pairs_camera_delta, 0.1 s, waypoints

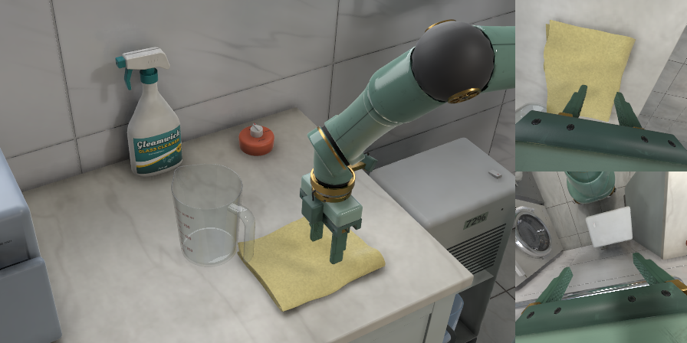R 504 -391 1433, -1 78 63, -87 30 -39, 110. L 115 123 1247, -1 78 63, 49 56 -67, 50. Camera 1750, 1 -78 -63

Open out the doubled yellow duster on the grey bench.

R: position x=+0 y=+0 z=+0 | L: position x=-1 y=+25 z=+9 rotation rx=+0.0 ry=+0.1 rz=+0.2
